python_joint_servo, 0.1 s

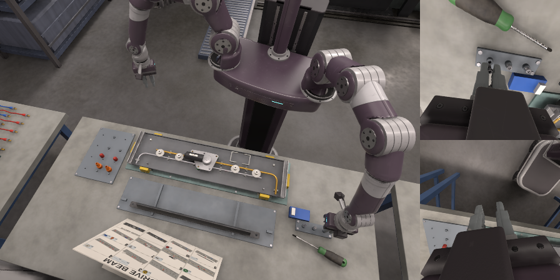R joints 72 24 43 92 0 22 72, 169 -526 163, -1 0 -100, -59 81 1, 24. L joints 32 64 16 78 0 23 -20, 436 420 49, -1 0 -100, 20 -98 0, 10. Torso joints 883. Base. Camera 768 104 1015, -44 -23 -87, -43 90 -2
right.servo_j([1.261, 0.414, 0.745, 1.606, -0.007, 0.383, 1.259])
right.gripper.move(0.024)
left.servo_j([0.552, 1.125, 0.273, 1.353, -0.008, 0.393, -0.342])
left.gripper.move(0.010)
torso.move(0.883)
base.move(0.000, 0.000, 0.000)

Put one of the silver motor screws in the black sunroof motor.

right.servo_j([1.262, 0.414, 0.745, 1.606, -0.006, 0.383, 1.258])
left.servo_j([0.548, 0.996, 0.270, 1.439, -0.007, 0.445, -0.339])
left.gripper.move(0.000)
base.move(0.000, 0.000, -0.001)
